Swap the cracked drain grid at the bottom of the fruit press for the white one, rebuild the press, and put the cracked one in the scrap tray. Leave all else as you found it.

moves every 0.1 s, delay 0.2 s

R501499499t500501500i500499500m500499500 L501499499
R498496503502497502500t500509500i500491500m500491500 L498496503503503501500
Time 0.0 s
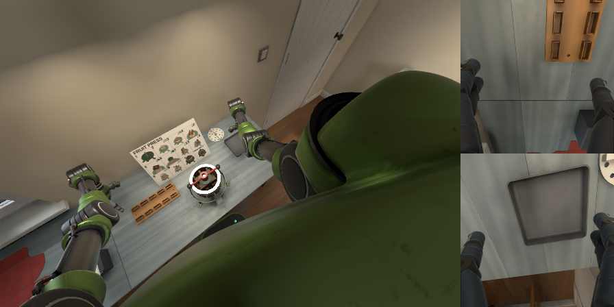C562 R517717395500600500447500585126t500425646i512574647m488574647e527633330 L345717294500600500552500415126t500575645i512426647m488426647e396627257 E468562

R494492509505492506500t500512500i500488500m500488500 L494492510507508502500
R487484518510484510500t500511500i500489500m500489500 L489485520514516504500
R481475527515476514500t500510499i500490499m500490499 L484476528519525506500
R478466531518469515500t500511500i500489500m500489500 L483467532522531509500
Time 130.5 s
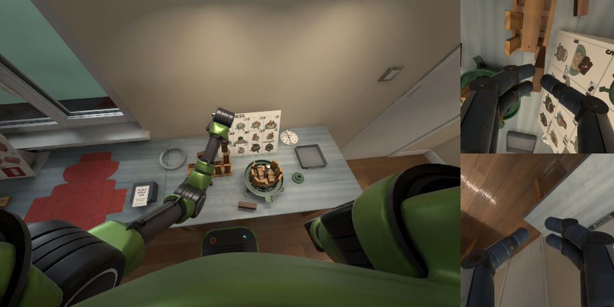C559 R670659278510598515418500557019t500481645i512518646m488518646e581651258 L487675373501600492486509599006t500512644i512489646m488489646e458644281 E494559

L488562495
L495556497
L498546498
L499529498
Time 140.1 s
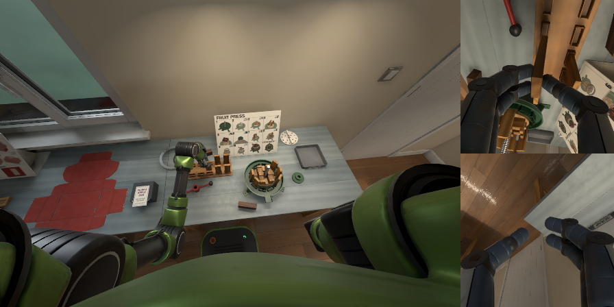C559 R671659278510598514418500557019t500481645i512518646m488518646e582651258 L466697351526596494491509599006t500512644i512489646m488489646e444655252 E494559

hold
hold
L499500499
hold
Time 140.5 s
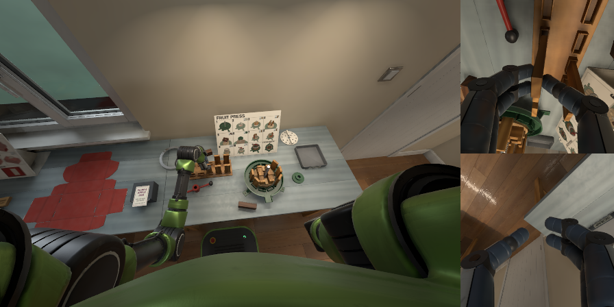C559 R671659278510598515418500557019t500481645i512518646m488518646e582651258 L466702351526596494491508599006t500512644i512489646m488489646e444655251 E494559

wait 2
L499500499500501500500
L499502499499501500500
L498504499498501500500t500483492
L498506499
L499506499
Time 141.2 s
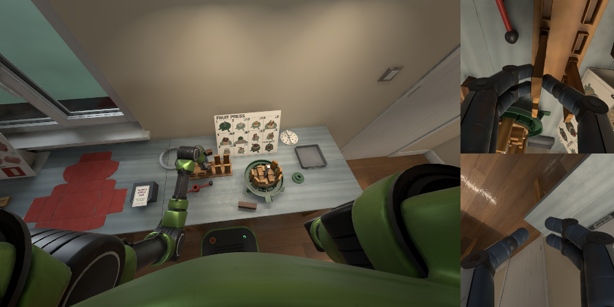C559 R671659278510598514418500557019t500481645i512518646m488518646e582651258 L466702351526596493492509599006t500512644i512489646m488489646e444655252 E494559

L499506499
L499506499
L499507499
L499507499
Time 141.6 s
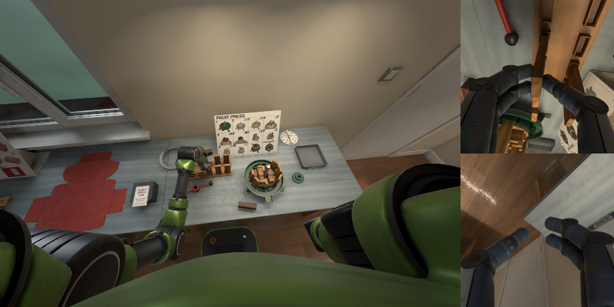C559 R671659278510598514418500557019t500481645i512518646m488518646e582651258 L466704351526596492492510599006t500512644i512489646m488489646e444655252 E494559

L499507499
L499506499
L499506499
L500506499
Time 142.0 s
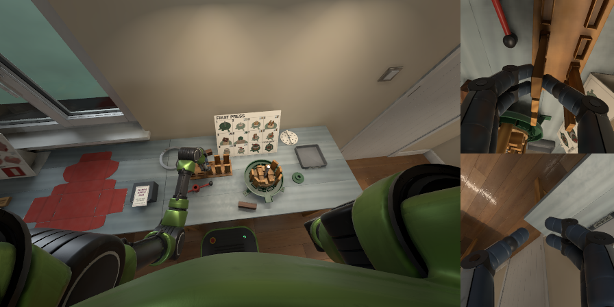C559 R671659278510598514418500557019t500481645i512518646m488518646e582651258 L466707351526596492492510599006t500512644i512489646m488489646e444655252 E494559

L500506499
L500505499
L499503499
hold
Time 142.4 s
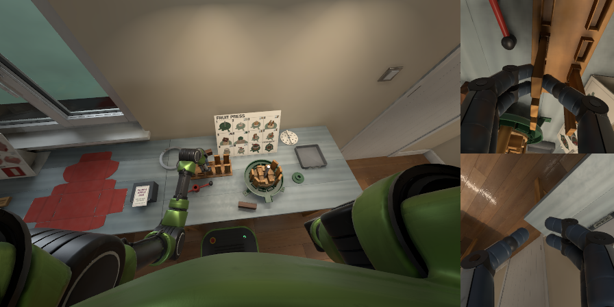C559 R671659278510598514418500557019t500481645i512518646m488518646e582651258 L466709351526596492492510599006t500512644i512489646m488489646e444655252 E494559

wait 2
L499499499t500487495i500513495m500512495
Lt500496498i500504498m500504498
Lt500501500i500499500m500499500
L500498499t500502500i500498500m500498500
Lt500503500i500497500m500497500
L500495499i500497500m500497500
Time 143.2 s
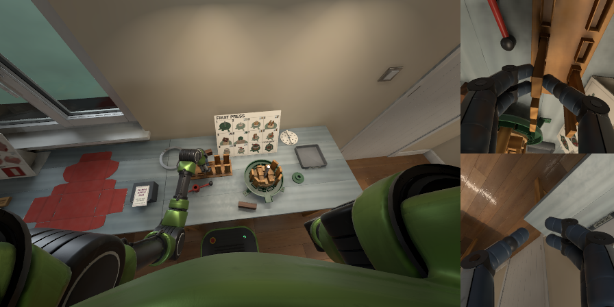C559 R671659278510598514418500557019t500481645i512518646m488518646e582651258 L466709351526596492492510599010t500514644i512487646m488487646e444655252 E494559

L500485499m500498500
L500473499t500501500i500497500m500497500
L504459498500499500500t500502501
L511449497500498500500i500498500
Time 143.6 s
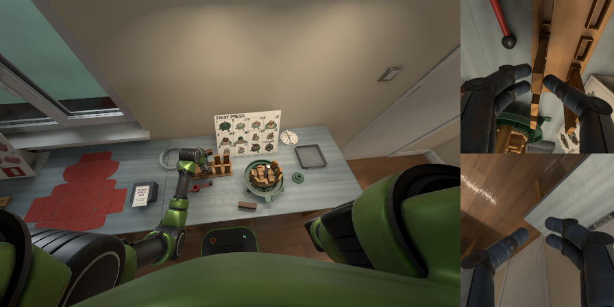C559 R671659278510598514418500557019t500481645i512518646m488518646e582651258 L466706351526596492492510599015t500516644i512484646m488484646e444655252 E494559

L525445494500494500500t500502501
L539447491500491500500
L553455488500487500500
L561463487500485499500
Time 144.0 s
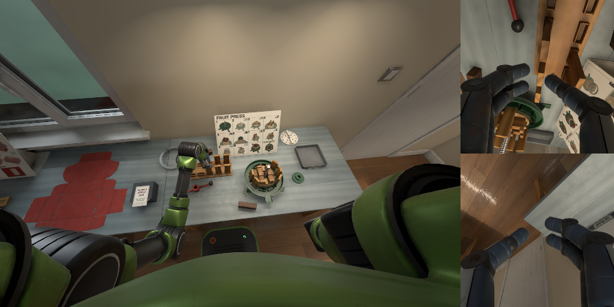C559 R671659278510598514418500557019t500481645i512518646m488518646e582651258 L473690350526596494487510599018t500518645i512483646m488483646e445655253 E494559

L567472485500484499500
L569479483500483499500
L571484482500483500500
L572487482501482500500
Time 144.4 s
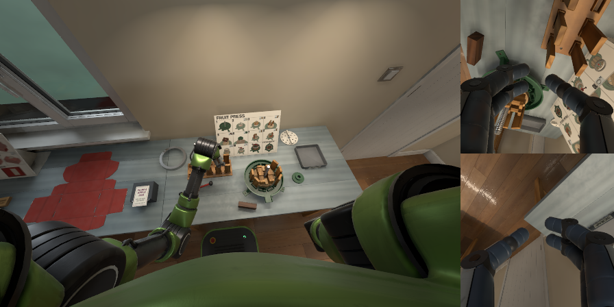C559 R671659278510598514418500557019t500481645i512518646m488518646e581651258 L492680346527596498471510595019t500518645i512482647m488483646e450654255 E494559

L572490481501482500500
L571491481501482499500
L571491481500483499500
L572490481500483499500
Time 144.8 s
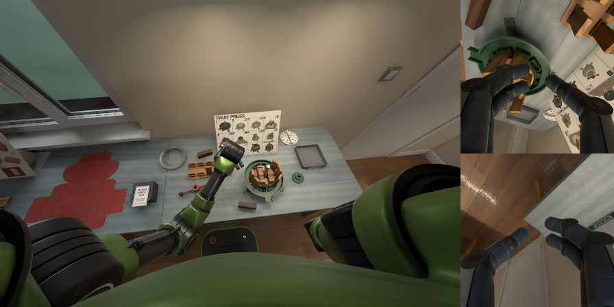C559 R671659278510598514418500557019t500481645i512518646m488518646e581651258 L515677340527596504453509588019t500518645i512482647m488483646e458652259 E494559

L573490481500483500500
L574491481500482500500
L574495480500481500500
L574502481500480500500
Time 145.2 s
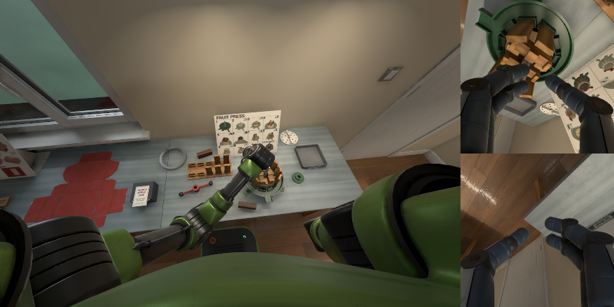C559 R670659278510598514418500557019t500481645i512518646m488518646e581651258 L537674335525596509438509578019t500518645i512482647m488483646e472648263 E494559

L570514483501479500500
L563527485501479500500
L546541489501482500500
L528549493500486499500
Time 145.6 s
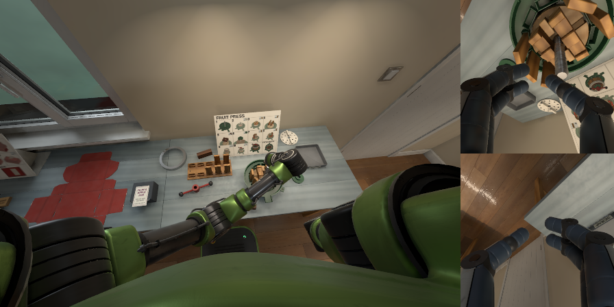C559 R670659278510598514418500557019t500481645i512518646m488518646e581651258 L559677330522596515422508562019t500518645i512482647m488483646e488639267 E494559

L512548496500491499500
L503541498
L500527499
hold
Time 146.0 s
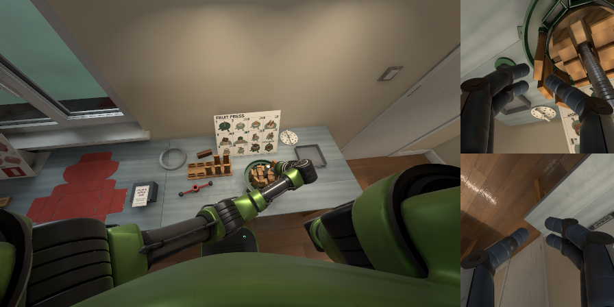C559 R670659278510598514418500557019t500481645i512518646m488518646e581651258 L567692329520596518415508552019t500518645i512482647m488483646e494635268 E494559

hold
hold
hold
hold
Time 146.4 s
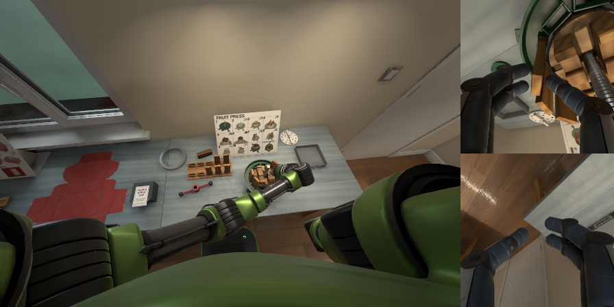C559 R670659278510598515418500557019t500481645i512518646m488518646e581651258 L567696329520596518415508552019t500518645i512482647m488483646e495634268 E494559

L498500499t500496500i500504500m500503500
L499501499t500495500i500505500m500504500
L499501499t500495500
Lt500495500i500505500m500504500
Lt500495500i500505500m500504500
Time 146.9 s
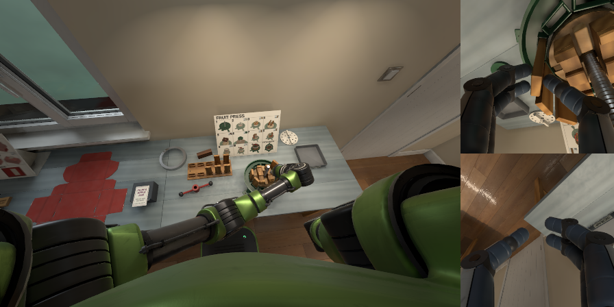C559 R670659278510598514418500557019t500481645i512518646m488518646e581651258 L567696329520596518415508552011t500514645i512486647m488486646e495634268 E494559

Lt500501500i500501500m500501500
L499498499t500492496i500506497m500505498
L499495499t500485492i500512494m500511495
L499485499t500478488i500516492m500515493
L499472500t500480490i500515493
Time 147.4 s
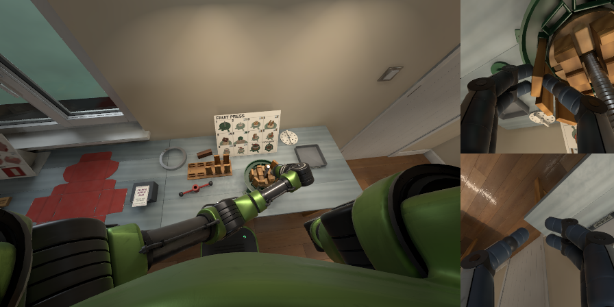C559 R670659278510598514418500557019t500481645i512518646m488518646e581651258 L567696329520596518415508552007t500512645i512488646m488488646e495634268 E494559

L499458499
L499448498
L499445498500501500500
L498448498499503500500
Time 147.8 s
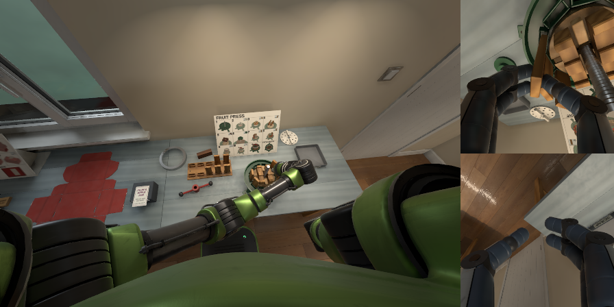C559 R670659278510598514418500557019t500481645i512518646m488518646e581651258 L567686329521596518415509552006t500511644i512488646m488488646e494635268 E494559

L494454498499508500500
L486459497500514500500
L469465494500518500500
L453470491500520500500
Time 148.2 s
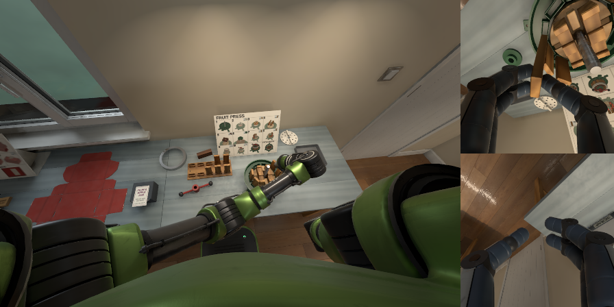C559 R670659278510598514418500557019t500481645i512518646m488518646e581651258 L566670328522596516419509557006t500511644i512488646m488488646e494635268 E494559

L438479488500518501500
L430487486501515501500
L428495484501512501500
L428499483500510500500
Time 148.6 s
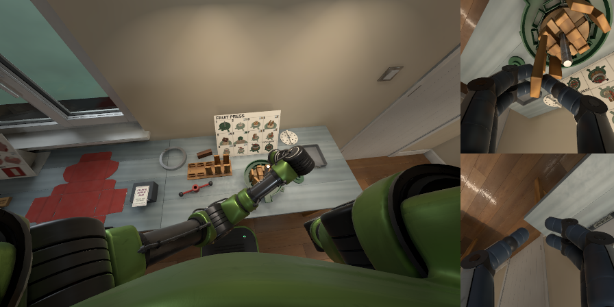C559 R670659278510598515418500557019t500481645i512518646m488518646e581651258 L550663326525596512431509572006t500511644i512488646m488488646e482643264 E494559

L427501485500510500500
L425502490500510500500
L424501498500511501500
L424500506500511501500
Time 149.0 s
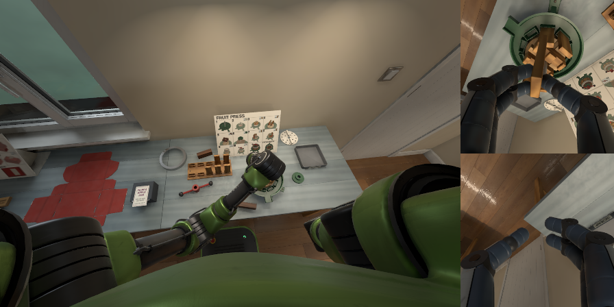C559 R670659278510598515418500557019t500481645i512518646m488518646e581651258 L528663322526596509440509580006t500511644i512488646m488488646e465651257 E494559

L426499515500512501500
L429499523500513500500
L433500532501514500500
L437501538501515500500t500482491i500516493m500515493
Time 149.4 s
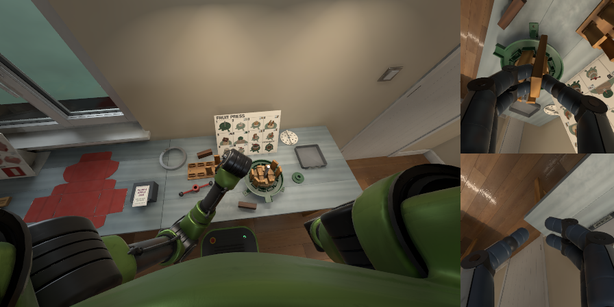C559 R671659278510598515418500557019t500481645i512518646m488518646e581651259 L505663326527596505451509587006t500511644i512488646m488488646e453655251 E494559

L442501545501515500500
L447500551501515500500
L450500555501515500500
L452500557501515500500
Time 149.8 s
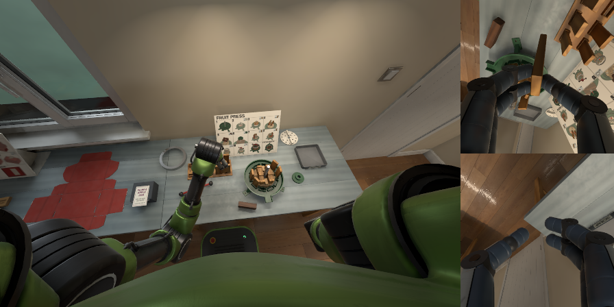C559 R671659278510598515418500557019t500481645i512518646m488518646e582651259 L487663339528596501466509593006t500511644i512488646m488488646e449654255 E494559

L453504558501515500500
L455510558501515500500
L459523552501513500500
L465536544501511500500
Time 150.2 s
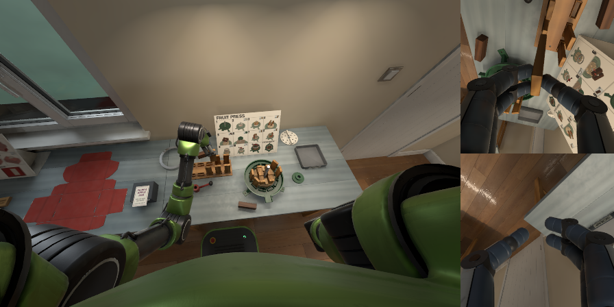C559 R671659278510598515418500557019t500481645i512518646m488518646e581651258 L473665357527596496482509598006t500511644i512488646m488488646e448651267 E494559

L476552529501507500500
L487563516
L495569506
L499569500
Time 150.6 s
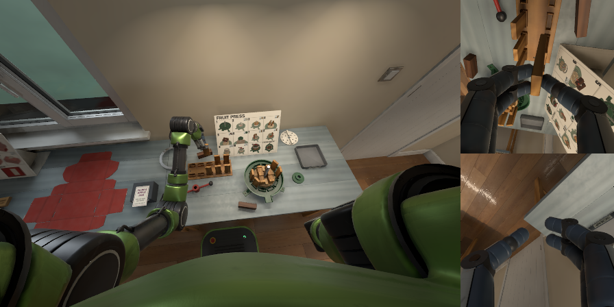C559 R671659278510598514418500557019t500481645i512518646m488518646e582651258 L464678369527596493492509599006t500511644i512488646m488488646e445650272 E494559

L500561497
L501550495
L500532496
Lt500483492
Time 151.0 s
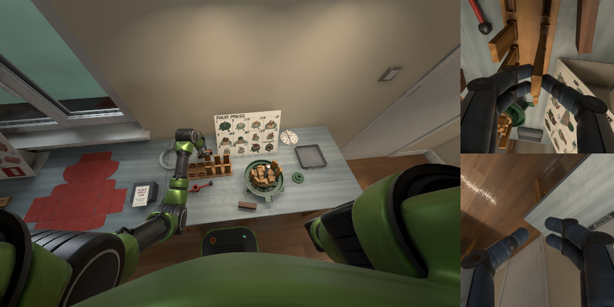C559 R671659278510598515418500557019t500481645i512518646m488518646e582651258 L464698369527596493492509599006t500511644i512488646m488488646e445651269 E494559

hold
hold
L500500498
hold
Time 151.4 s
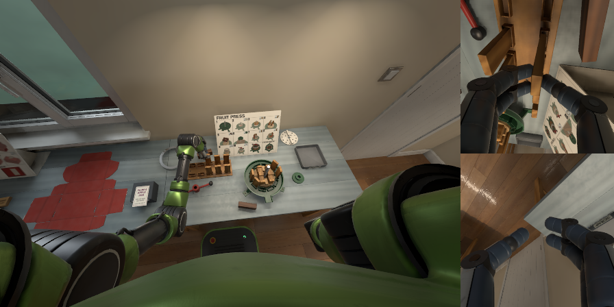C559 R671659278510598514418500557019t500481645i512518646m488518646e582651258 L464702369527596494492509599006t500511644i512488646m488488646e445651268 E494559

hold
L500501500501500500500
L500502500
L500504500
L500505500
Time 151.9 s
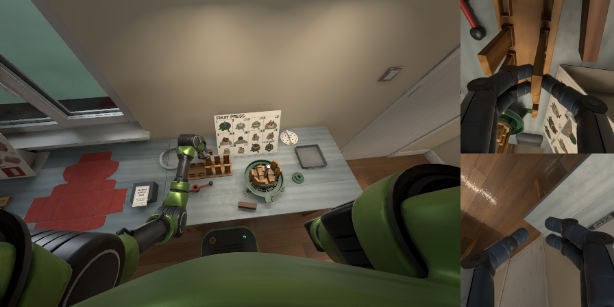C559 R671659278510598514418500557019t500481645i512518646m488518646e582651258 L464703369527596494492508599006t500511644i512488646m488488646e445651268 E494559

L499506499
L499507499
L499507499
L499507499
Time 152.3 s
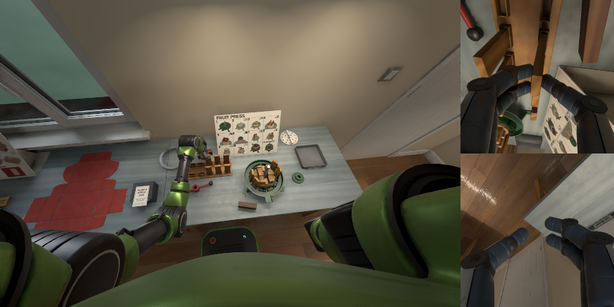C559 R671659278510598514418500557019t500481645i512518646m488518646e582651258 L464705369527596495492508599006t500511644i512488646m488488646e445651268 E494559

L499506499
L499506499
L499507499
L499507499
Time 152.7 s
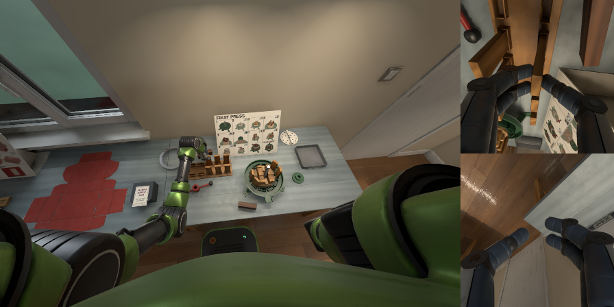C559 R671659278510598514418500557019t500481645i512518646m488518646e582651258 L464707369527596495492508599006t500511644i512488646m488488646e445651268 E494559

hold
hold
hold
R488500507500496500500 Lt500487495i500512495m500512495
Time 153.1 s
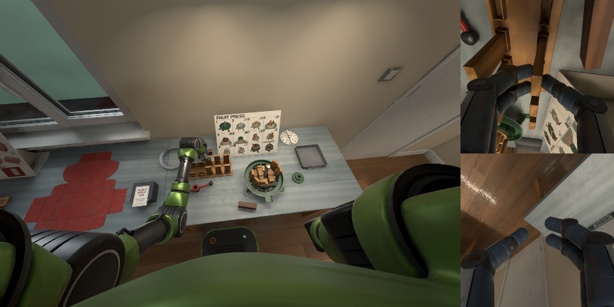C559 R671659278510598515418500557019t500481645i512518646m488518646e582651258 L464708369527596495492508599006t500511644i512488646m488488646e445651268 E494559

R477502516499492501500 L500500498t500496498i500504498m500504498
R461503527499486502500 Lt500501500i500499500m500499500
R450504535499482502500 L499499498t500502500i500498500m500498500
R443505539499479502500 L499498499t500503500i500497500m500497500
R441505540498478502500 L499495499i500497500m500497500
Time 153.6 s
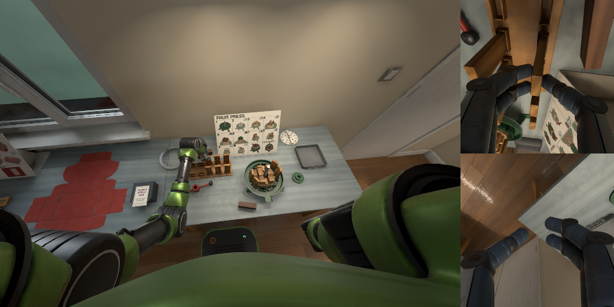C559 R663660284508599514413500549019t500481645i512518646m488518646e575653258 L464708369527596495492508599009t500513644i512487646m488487646e445651268 E494559

R441506539498478503500 L499485499t500502500
R441506539498478503500 L499475499t500502500i500498500
R440505540498478503500 L498473498500497500500t500503500i500498500
R438505541498478502500 L494475497500493500500t500503500m500499500
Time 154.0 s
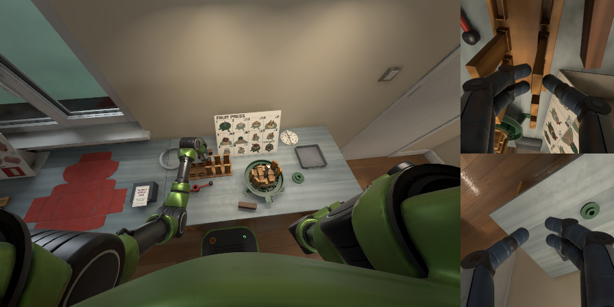C559 R646662296502599513404499528019t500481645i512518646m488518646e565655257 L464706369527596495492508599014t500515644i512484646m488484646e445651268 E494559

R438504542498478502500 L484478491500486500500t500502501
R438503542498478502500 L472478485500481501500
R439503542498478502500 L457477478501477501500m500499501
R440503542498478502500 L447477473501475502500
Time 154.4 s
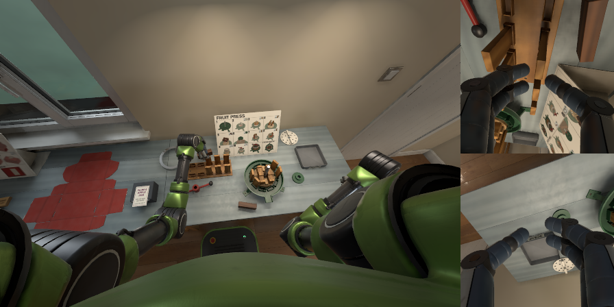C559 R627663309498599510400497505019t500481645i512518646m488518646e558656255 L462699368527596497483508598019t500518645i512482646m488483646e444652265 E494559

R440504542497478502500 L439476469500474502500
R440505542497478502500 L435476468500474502500
R440506542497477501500 L434477467500475502500
R440507541498477501500 L434478467500475502500
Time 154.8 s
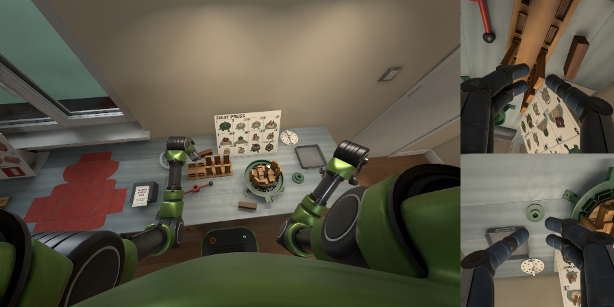C559 R609665323494600506402496481019t500481645i512518646m488518646e557656255 L446691360525597505458506590019t500519645i512482646m488482647e442654256 E494559

R440509540498478501500 L435479466500475502500
R440511540498478501500 L435478466499474502500
R441516540497479501500 L435478465499474502500
R444522539497479501500 L435478466499475503500
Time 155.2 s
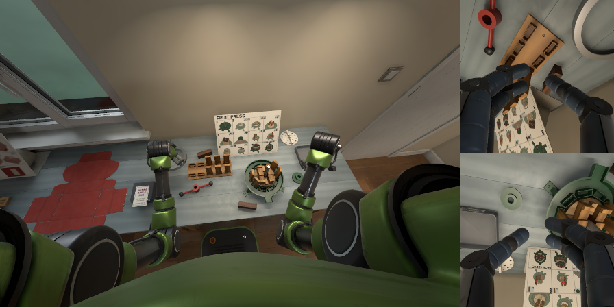C559 R590667336493600501409494459019t500481645i512518646m488518646e556655258 L426685350522597512435505576019t500519645i512482646m488482647e441655249 E494559

R449532536498481500500 L434479466499475503500
R455541532499484500500 L433479466499475503500
R467549523499488500500 L433478466499474502500
R479553515 L435476467499474502500
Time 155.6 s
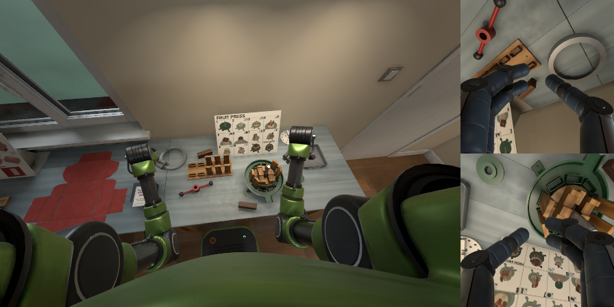C559 R573675348494600495420492440019t500481645i512518646m488518646e554655262 L405678340516597516417504555019t500519645i512482646m488482647e440655247 E494559

R490549507 L436476469498474502500
R497541502 L437476470498475502500
R500527499 L437477470498475502500
L437477468498475502500
